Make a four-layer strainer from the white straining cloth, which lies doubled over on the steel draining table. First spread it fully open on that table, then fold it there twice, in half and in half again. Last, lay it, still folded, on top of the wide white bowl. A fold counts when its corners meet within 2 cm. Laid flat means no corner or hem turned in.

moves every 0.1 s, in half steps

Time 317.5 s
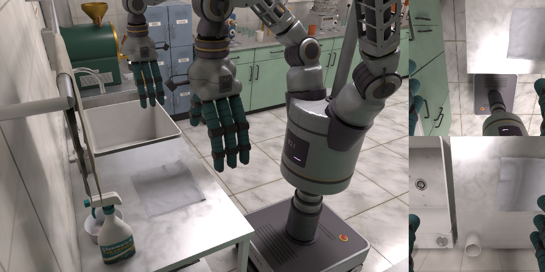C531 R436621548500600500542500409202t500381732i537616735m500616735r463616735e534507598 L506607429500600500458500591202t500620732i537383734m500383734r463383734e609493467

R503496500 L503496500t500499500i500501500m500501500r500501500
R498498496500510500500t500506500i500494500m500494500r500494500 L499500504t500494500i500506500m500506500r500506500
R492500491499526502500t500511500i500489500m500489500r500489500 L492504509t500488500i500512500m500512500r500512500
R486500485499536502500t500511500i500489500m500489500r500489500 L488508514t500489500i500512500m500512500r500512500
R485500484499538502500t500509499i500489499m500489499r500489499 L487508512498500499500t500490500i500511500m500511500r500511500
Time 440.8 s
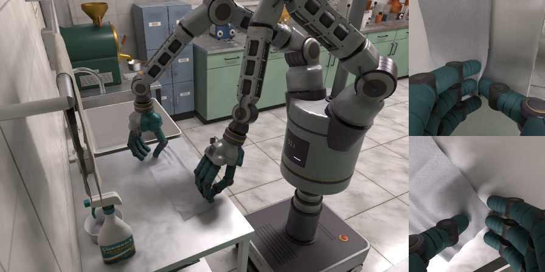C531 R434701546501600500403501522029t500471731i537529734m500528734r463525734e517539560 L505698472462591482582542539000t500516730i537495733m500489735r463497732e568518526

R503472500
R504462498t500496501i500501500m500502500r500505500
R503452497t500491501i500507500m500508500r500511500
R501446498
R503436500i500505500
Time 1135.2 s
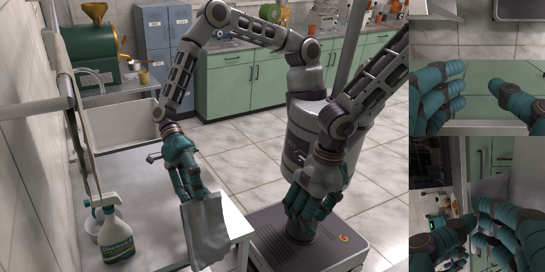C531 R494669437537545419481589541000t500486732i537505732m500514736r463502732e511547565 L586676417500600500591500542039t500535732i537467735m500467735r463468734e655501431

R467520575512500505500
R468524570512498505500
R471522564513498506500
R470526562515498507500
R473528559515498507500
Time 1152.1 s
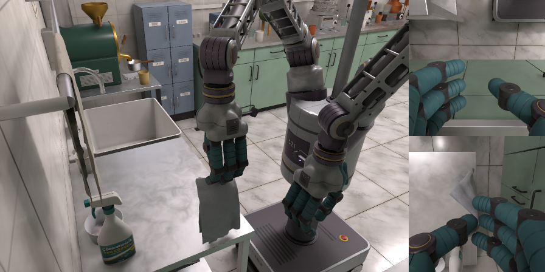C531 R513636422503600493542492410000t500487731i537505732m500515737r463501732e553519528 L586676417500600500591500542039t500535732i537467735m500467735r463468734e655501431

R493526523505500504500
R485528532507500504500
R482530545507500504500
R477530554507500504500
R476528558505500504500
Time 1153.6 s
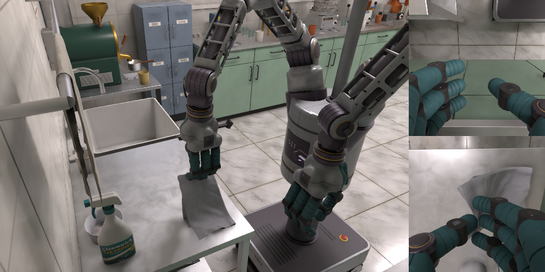C531 R495663461496599509542510410000t500487731i537505732m500515737r463501732e546518537 L586676417500600500591500542039t500535732i537467735m500467735r463468734e655501431

R478550553509500505500
R480552551506500505500
R480552551505500504500
R481552547503500503500
R482550542503500503500
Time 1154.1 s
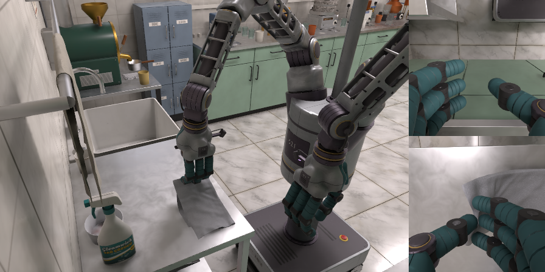C531 R489678473493599514542516411000t500487731i537505732m500515737r463501732e543522536 L586676417500600500591500542039t500535732i537467735m500467735r463468734e655501431

R484548539502500501500e485524490
R485544535498500499500
R488542532496500499500
R489540531
R492534528496500499500
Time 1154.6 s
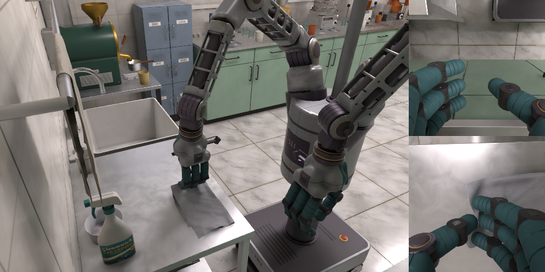C531 R485691481494599513542515410000t500487731i537505732m500515737r463501732e538527536 L586676417500600500591500542039t500535732i537467735m500467735r463468734e655501431

R492526522494500498500
R492524522493500499500
R494520519493500499500
R494516516493500496500
R495510512493500496500
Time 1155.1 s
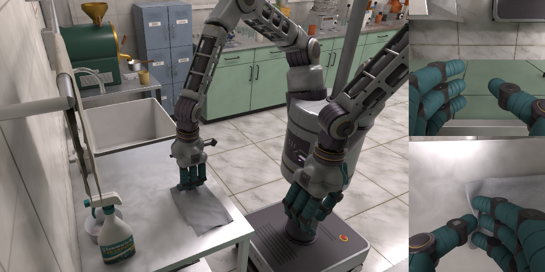C531 R483697486496600508542509410000t500487731i537505732m500515737r463501732e533529541 L586676417500600500591500542039t500535732i537467735m500467735r463468734e655501431

R496506510494500498500
hold
hold
hold
hold
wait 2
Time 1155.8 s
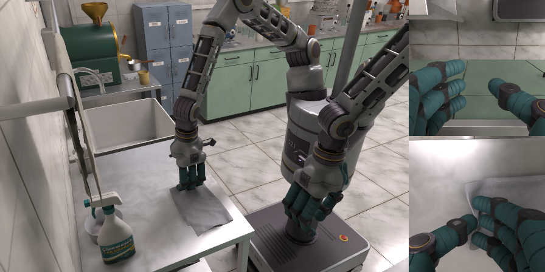C531 R483698486497600506542507410000t500487731i537505732m500515737r463501732e531530543 L586676417500600500591500542039t500535732i537467735m500467735r463468734e655501431

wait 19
Rt500504497i500504501m500492496r500505501
Rt500492499i500515502m500504497r500517502
Rt500481501i500524502m500515498r500528503
Rt500478501i500524501m500517498r500523501
Rm500515500r500517500
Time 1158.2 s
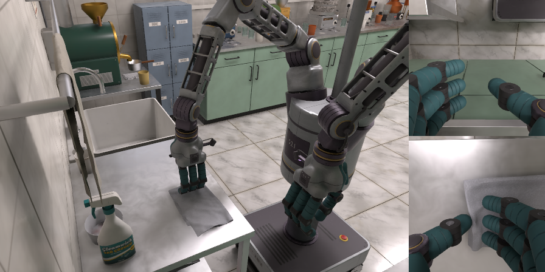C531 R483698486497600506542507410025t500473732i537525734m500526734r463525735e531530543 L586676417500600500591500542039t500535732i537467735m500467735r463468734e655501431

Rt500492500r500508500
hold
hold
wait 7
R502494504
R500486506
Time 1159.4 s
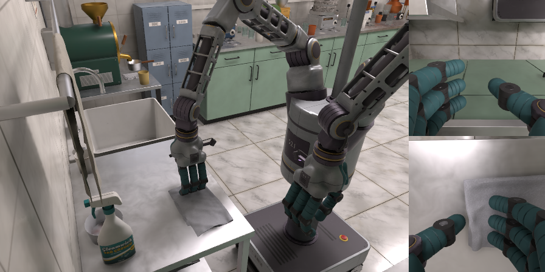C531 R483698486497600506542507410040t500465732i537533734m500533734r463532734e531529543 L586676417500600500591500542039t500535732i537467735m500467735r463468734e655501431

R499476507
R498466509
R496462510
R494456519500504500500
R492452528498512499500
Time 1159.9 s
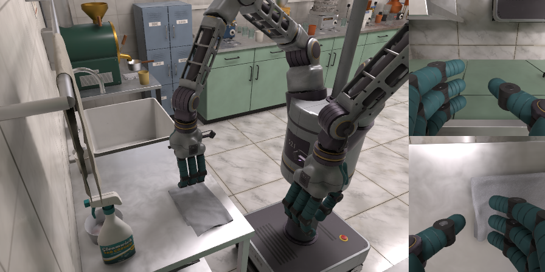C531 R482689489497600506541507409040t500465732i537533734m500533734r463533734e533524548 L586676417500600500591500542039t500535732i537467735m500467735r463468734e655501431

R489446540497522497500
R485444551495530496500
R486448556493536496500
R486454556493538496500
R487466555494536498500
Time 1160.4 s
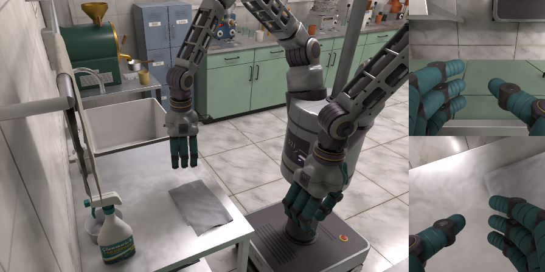C531 R478676502499600500512500401040t500465732i537533734m500533734r463533735e535514561 L586676417500600500591500543039t500535732i537467735m500467735r463468734e655501431

R488478553498536499500
R491484550501534498500
R492486546501534498500
R489484549501534498500
R494486550501534498500
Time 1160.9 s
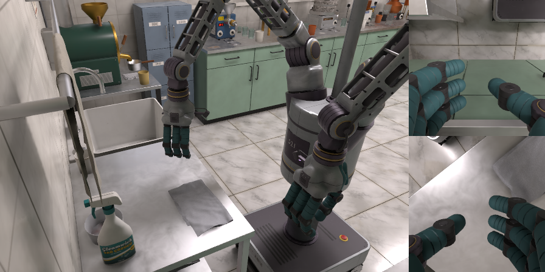C531 R475673514500600499480499402040t500465732i537533734m500533734r463533735e537509568 L586676417500600500591500542039t500535732i537467735m500467735r463468734e655501431

R494488550501536498500
R495488549501536498500
R494488550503536500500
R495490549503536500500
R495490549500536500500
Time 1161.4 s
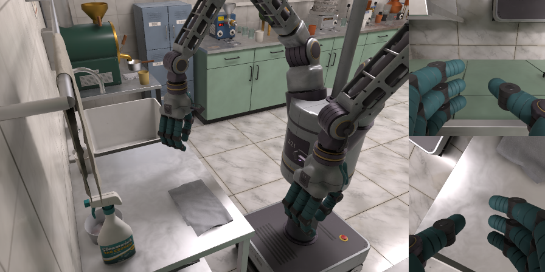C531 R474670527500600500448500415040t500465732i537533734m500533734r463533735e540505572 L586676417500600500591500542039t500535732i537467735m500467735r463468734e655501431

R495492549500536500500
R496494550501538498500e506494500
R499494550501538498500
R498492548502538501500
R498494548502538501500
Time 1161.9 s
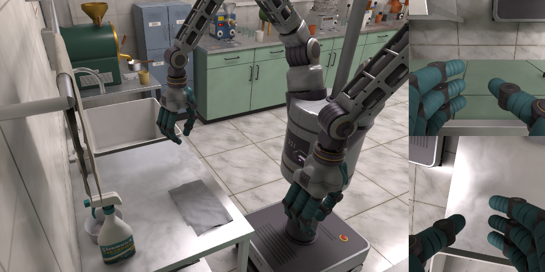C531 R473669539499600499421499438040t500465732i537533734m500533734r463533735e543502575 L586676417500600500591500542039t500535732i537467735m500467735r463468734e655501431

R501496548501538498500
R502496547501538498500
R500496534501526498500
R501496514
hold
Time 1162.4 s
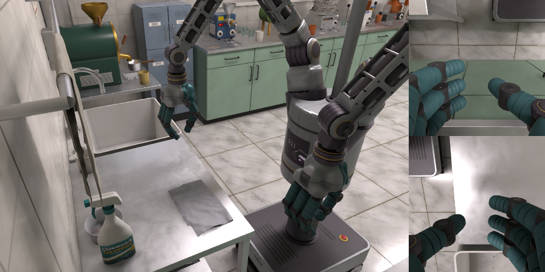C531 R473669547501600499409500458040t500465732i537533734m500533734r463533735e544501577 L586676417500600500591500542039t500535732i537467735m500467735r463468734e655501431

R502498501502500501500
hold
hold
L490486499502514501500t500501500i500499500m500499500r500499500
L479478497505528504500t500507500i500494500m500493500r500493500e512510489
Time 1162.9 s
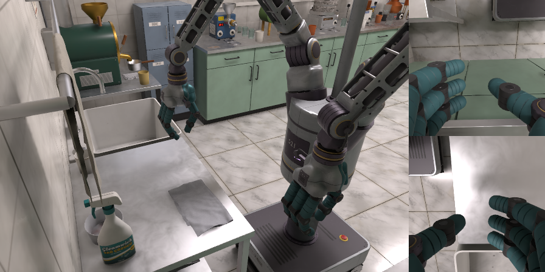C531 R473669547500600500409500458040t500465732i537533734m500533734r463533735e544501576 L584674416499600501593501536040t500535732i537467735m500467735r463467734e655501431

L470476495505534507500t500512500i500488500m500488500r500488500e513514485
L470480495506534505500t500517500i500484500m500484500r500484500
L466482497506534505500t500518500i500482500m500482500r500482500
L465486501505534507500t500519500i500482500m500482500r500482500
L465490501505534507500t500519500i500482500m500482500r500482500
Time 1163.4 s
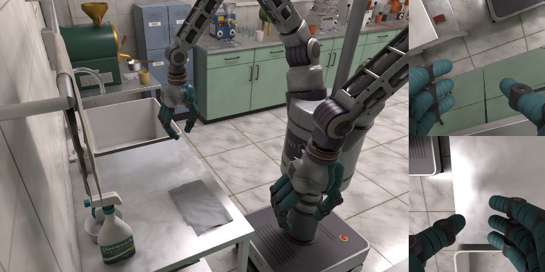C531 R473669546500600500409500458040t500465732i537533734m500533734r463533735e544501576 L575670416495600507600504505088t500559732i537443735m500443735r463443734e658504427

L462492501505534507500t500520500i500482500m500482500r500482500
L462492501505534507500t500514500i500487500r500487500
L459494501505532507500
L459496504505532507500
L456498505506534508500e491544458
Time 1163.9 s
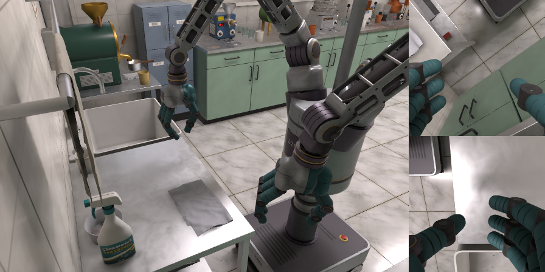C531 R473669547500600500409500458040t500465732i537533734m500533734r463533735e544501576 L564669416493599514596510474118t500575732i537428735m500428735r463428734e656511420

L456500505505534510500e494546458
L455502503505532512500
L451506508505532515500
L450510509505534515500
L450514512504534517500
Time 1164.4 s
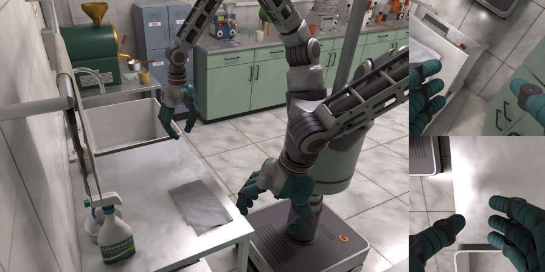C531 R473669547500600500409500458040t500465732i537533734m500533734r463533735e544501576 L551672418489597523581522445119t500575732i537427735m500428735r463428734e654524410

L446516514504534517500
L446520514504532517500
L442524515504532517500
L442528518504532517500
L439530519504532517500
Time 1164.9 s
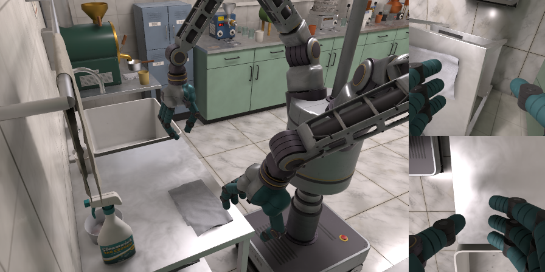C531 R473669546500600500409500458040t500465732i537533734m500533734r463533735e544500576 L536679421485594532556535425119t500575732i537427735m500428735r463428734e649541400

L443532517504528514500e465580470
L447534515502524513500e464578474
L456532514502516510500
L460530513499510507500
L470530511
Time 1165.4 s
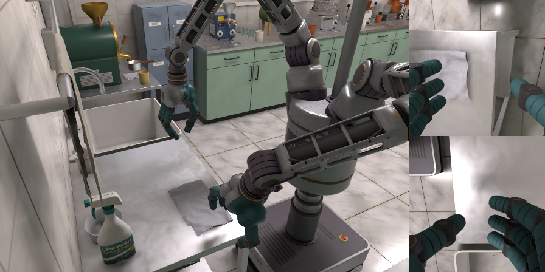C531 R473669547500600500409500458040t500465732i537533734m500533734r463533735e544500576 L523688425484591538538541417119t500575732i537427735m500428735r463428734e639558395

L474530509
L479532506
L482534506
L486536504
L490534505
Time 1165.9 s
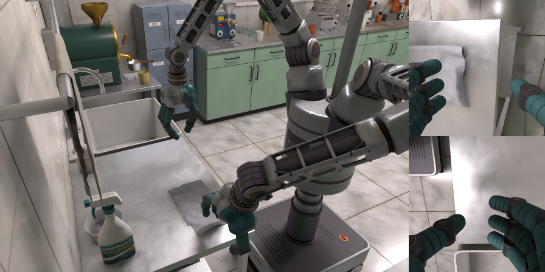C531 R473669547500600500409500458040t500465732i537533734m500533734r463533735e544500576 L518698426484591537539541417119t500575732i537427735m500428735r463428734e632565394

L496520505
hold
hold
hold
L502510501
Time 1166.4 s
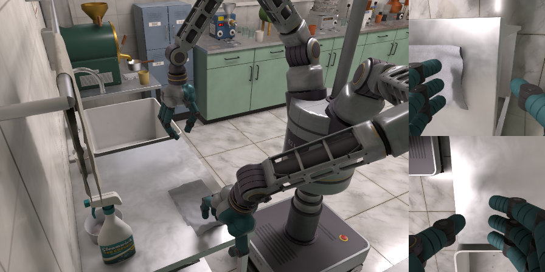C531 R473669547500600500409500458040t500465732i537533734m500533734r463533735e544501576 L517700426483592537539540417119t500575732i537427735m500428735r463428734e631567394

L500524503
L500528503
L500522503
L502516501e498526496
L502512504e498524496
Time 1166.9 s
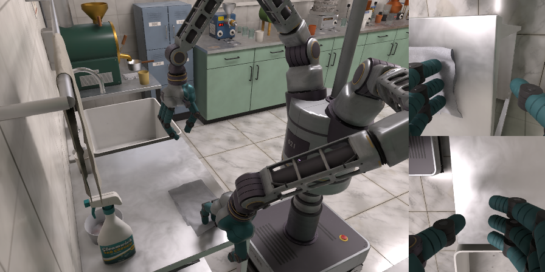C531 R473669547500600500409500458040t500465732i537533734m500533734r463533735e544501576 L517707426483591537539540417119t500575732i537427735m500428735r463428734e630572393

L502510501e497520497
L500506503e494508500
L500504503e492510501
L500498503e494506500
L502498501500500500500e494506500
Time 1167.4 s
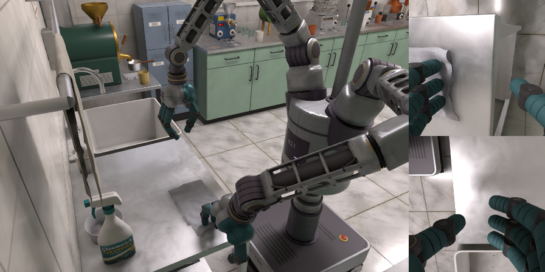C531 R473669547500600500409500458040t500465732i537533734m500533734r463533735e544501576 L517709426483591537539541417119t500575732i537427735m500427735r463427734e630574393

hold
hold
L500498503
L502500501t500498500i500502500m500502500r500503500
L502500501500500500500i500501500m500501500r500502500
L503500500i500502500m500502500
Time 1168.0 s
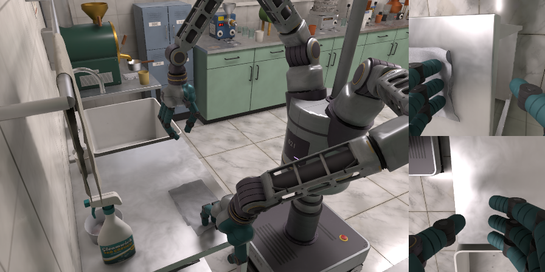C531 R473669547500600500409500458040t500465732i537533734m500533734r463533735e544501576 L517709426483591538539542418118t500574732i537428735m500427735r463427734e630574393

L504500498500500500500i500501500m500501500r500501500
L504498498502500501500t500497500i500502500m500502500r500503500
L503498497t500496500i500505500m500505500r500505500
L503498497502500501500t500496500r500505500
L503496497t500496500i500505500m500505500r500505500
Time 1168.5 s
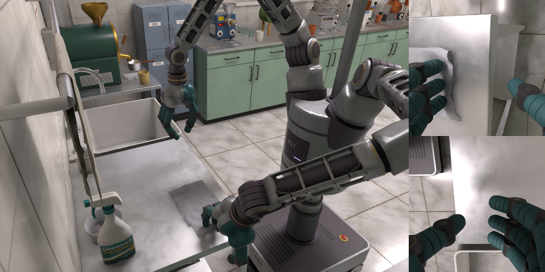C531 R473669547500600500409500458040t500465732i537533734m500533734r463533735e544501576 L518709425482590540538544418112t500570732i537431735m500430735r463430734e632576392

L504498498502500501500t500496500i500505500m500505500r500505500
L504498498502500501500t500496500i500505500m500505500r500505500
L503498497503500500500t500495500i500505500m500505500r500505500
L503496497503500500500t500495500i500505500m500505500r500505500
L503498497502500501500t500495500i500505500m500505500r500505500
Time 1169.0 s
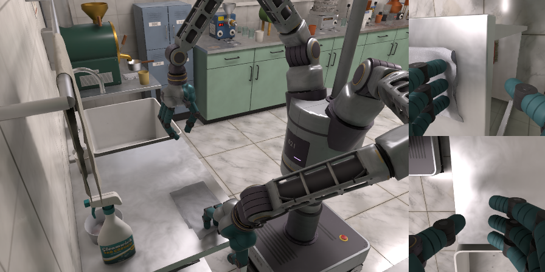C531 R473669547500600500409500458040t500465732i537533734m500533734r463533735e544501576 L518709424481589542537546420100t500564732i537437735m500436735r463436734e634578391

L504498498502500501500t500495500i500505500m500505500r500505500
L504498498503498503500t500495500i500505500m500505500r500505500
L504498498504498501500t500495500i500505500m500505500r500505500
L503498497t500495500i500505500m500505500r500505500
L503496497502500501500t500495500i500505500m500505500r500505500
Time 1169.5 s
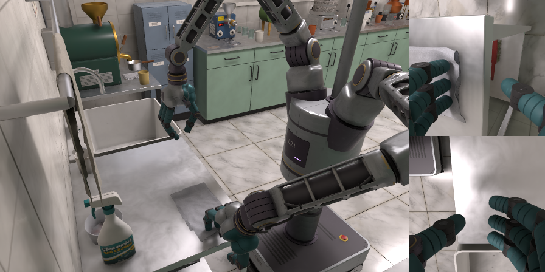C531 R473669547500600500409500458040t500465732i537533734m500533734r463533735e544501577 L518709423479587545537550421088t500558732i537442735m500441735r463441734e636581391

L503496497503500503500t500495500i500505500m500505500r500507500
L504498498503500503500t500495500i500505500m500505500r500505500
L504498498504500501500t500495500i500505500m500505500r500505500
L504498498504500501500t500495500i500505500m500505500r500505500
L503498497504500501500t500494500i500506500m500506500r500505500
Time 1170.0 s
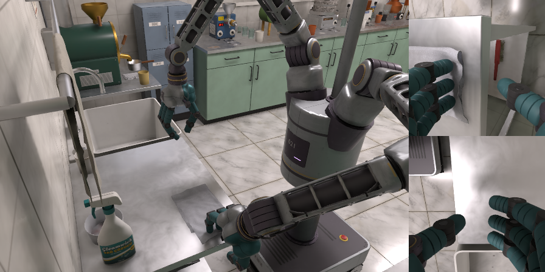C531 R473669547500600500409500458040t500465732i537533734m500533734r463533735e544501576 L519709422478584549536554424076t500551732i537448735m500447735r463447735e638584390

L501498498505500504500i500506500m500506500r500505500
L501498498505500504500t500495500i500506500m500506500r500505500
L504498498506500502500i500506500m500506500r500505500
L505498497504500501500t500495500i500506500m500506500r500505500
L503498497506500502500i500506500m500506500r500505500
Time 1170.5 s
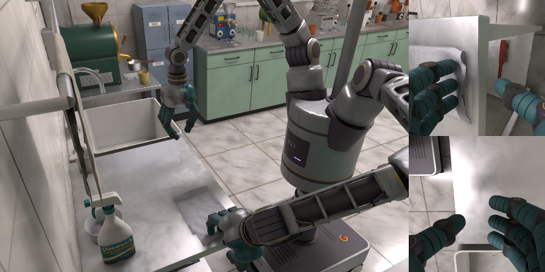C531 R473669547500600500409500458040t500465732i537533734m500533734r463533735e544501576 L520708421476581553534558426063t500545732i537454735m500454735r463453735e641588389

L503498497505500504500t500495500i500506500m500506500r500505500
L504498498505500504500i500506500m500507500r500505500
L504498498504500501500t500496499i500507499m500507499r500505499
L503498497504500501500i500507499m500507499r500505500
L503498497506498502500t500495500i500507499m500507499r500505500
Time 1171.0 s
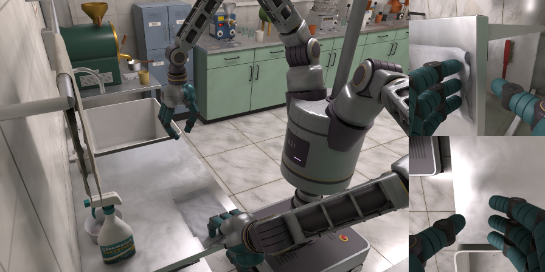C531 R473669547500600500409500458040t500465732i537533734m500533734r463533735e544501576 L520708420474578557533563430051t500540732i537461735m500461735r463460735e643593389

L504498498507498504500r500505500
L504498498506500505500t500496500i500506500m500506500r500505500
L503498497506500505500t500497500i500505500m500506500r500505500
L503498497507500504500t500495500i500505500m500506500r500505500
L503498497509500502500i500506500m500506500r500505500
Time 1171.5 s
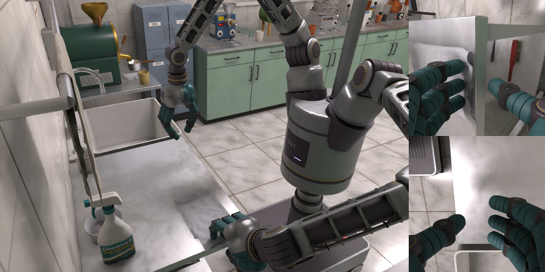C531 R473669547500600500409500458040t500465732i537533734m500533734r463533735e544501577 L520708419471572563531569435038t500534732i537467735m500467735r463466735e646598388

L504498495509500505500t500495500i500506500m500507500r500505500
L504498498510500506500i500505500m500506499r500505500
L504500495510500506500t500495500i500506499m500506499r500506500
L504500495512500505500m500505499r500506500
L504500495513500506500t500499499i500502499m500502499r500501499
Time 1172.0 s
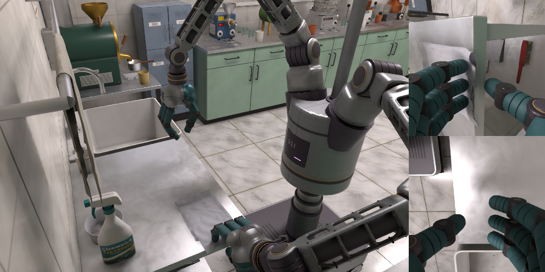C531 R473669547500600500409500458040t500465732i537533734m500533734r463533735e544501577 L521708417468564570527577442026t500528732i537473735m500473735r463472735e647606389

L504500495515500507500t500496499i500504499m500504499r500503499
L503500497515498507500t500497500i500504500m500504500r500505500
L501498498510498504500t500498500i500501500m500501500r500502500
L502496501504500501500t500496499i500502499m500502499r500503499
Lt500501501i500501500m500501500r500502500
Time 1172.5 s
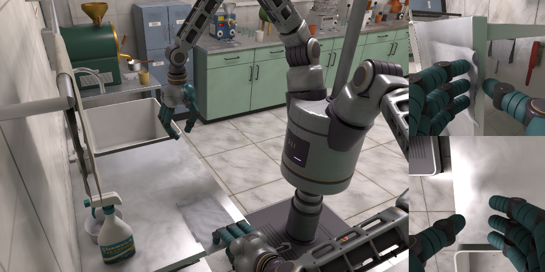C531 R473669547500600500409500458040t500465732i537533734m500533734r463533735e544501577 L521708416465556575524583449020t500524731i537476734m500476734r463475734e648615390

Lt500498500i500502500m500502500r500502500
Lt500496498i500503499m500503499r500504499
Lt500499500i500500501m500501500r500501500
Lt500498499i500501499m500502499r500503499
Lt500502501i500500501m500500501r500501500
Lt500501501i500501500m500501500
Lt500498499i500502499m500502499r500503499
Lt500502501i500501500m500501500r500502500
Lt500498501i500504500m500504500r500504500
Lt500498501r500505500
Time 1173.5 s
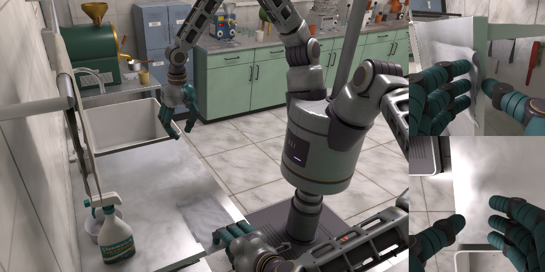C531 R473669547500600500409500458040t500465732i537533734m500533734r463533735e544501576 L521708417465556575524583449018t500524731i537478735m500477735r463476735e648614390

Lt500496501i500505500m500505500r500506500
Lt500495500i500506500m500506500r500506500
Lt500495500r500502499
Lt500494500i500507499m500507499
Lt500495500i500502499m500502499
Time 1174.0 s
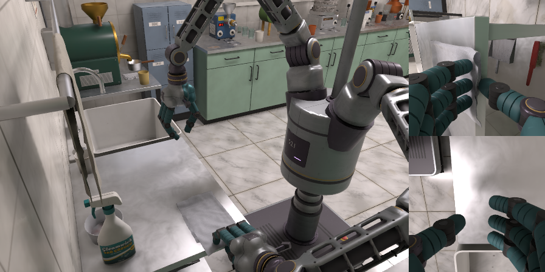C531 R473669547500600500409500458040t500465732i537533734m500533734r463533735e544501576 L521707417465556575524583450008t500517732i537481736m500480736r463479735e648614390

Lt500495500
Lt500497498i500505498m500505498r500503499
Lt500496498i500507498m500507498r500505499
L502500504497500500500
L503498500494500498500m500507498
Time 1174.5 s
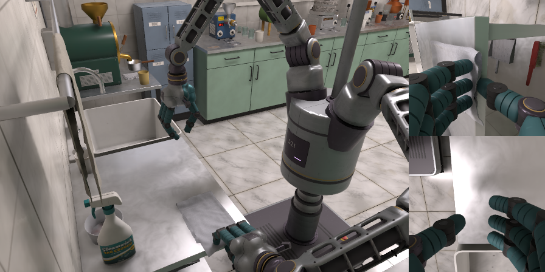C531 R473669547500600500409500458040t500465732i537533734m500533734r463533735e544501576 L522707416465556575524583449004t500514731i537481735m500481735r463480735e648614390

L504494498493500496500
L504490498490500496500
L503488500490500496500t500498499i500505498
L502488501493500496500t500497499m500505499r500502499
L500488503494500498500t500496498i500504499m500505498r500502499
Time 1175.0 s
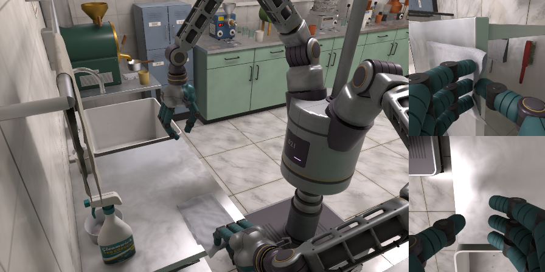C531 R473669547500600500409500458040t500465732i537533734m500533734r463533735e544501576 L522705416467562571527578444000t500512731i537487734m500484735r463483734e648608389

Lm500505498
Lt500495498m500506498r500502500
Lt500494498i500502500
Lt500494497i500502499r500502499
Lt500493497i500502499m500507498r500502499
Li500502499
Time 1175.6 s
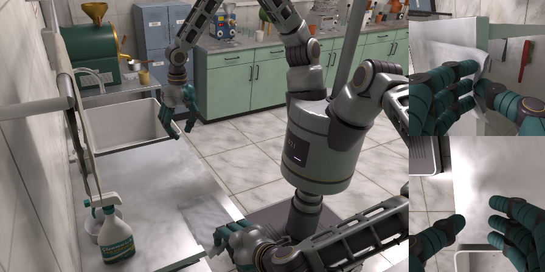C531 R473669547500600500409500458040t500465732i537533734m500533734r463533735e544501576 L522705416467563570527578443000t500511730i537490733m500483735r463486733e649606389

hold
hold
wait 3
L502480504494500498500e498484499
L500464506487500494500e495458496
L499454507482500493500e493434496
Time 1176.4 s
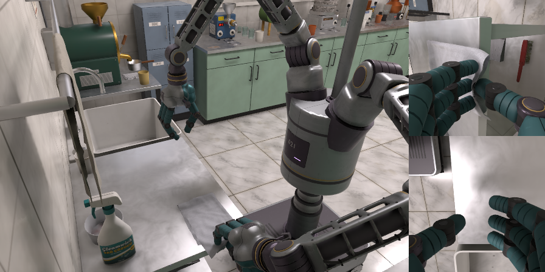C531 R473669546500600500409500458040t500465732i537533734m500533734r463533735e544501577 L522702416468566568529575440000t500511730i537490733m500483735r463487733e649602388

L498456509482502493500e486432498
L499458507484502491500e480436501
L499462507485500493500
L499472504
hold
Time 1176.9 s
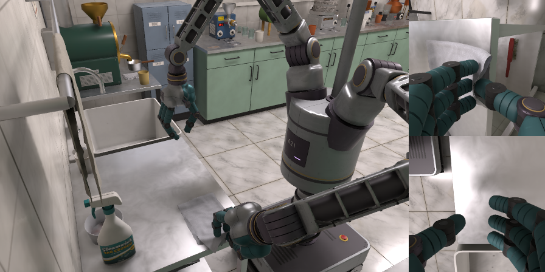C531 R473669547500600500409500458040t500465732i537533734m500533734r463533735e544500576 L521693417472577558533564431000t500511730i537491733m500483735r463487733e648585388

L502496501500502500500
hold
L500496503
hold
hold
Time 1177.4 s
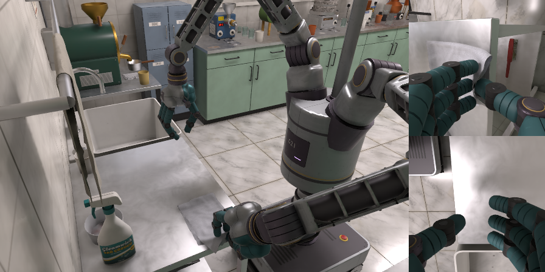C531 R473669547500600500409500458040t500465732i537533734m500533734r463533735e544500576 L521693417473577558532564431000t500511730i537491733m500483735r463487733e648585388

R504498541 L497476513497500497500
R507498577 L492454522493500496500
R510498601 L488440532490500496500
R513496601 L488442532490500496500
R517496597 L488446532491500495500
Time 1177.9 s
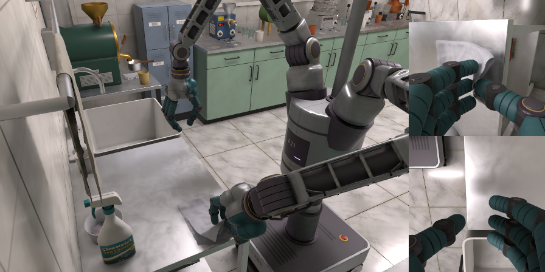C531 R475669567499600499409499458040t500465732i537533734m500533734r463533735e545498587 L519683422475581553534558426000t500511730i537491733m500483735r463487733e646574390

R517496594 L485446532491500495500
R520498596501500498500 L484448534491500495500
R524498600 L484448537490502494500
R529498604 L486450538490502494500e467454519
R535498607 L484450537488502495500e469456521
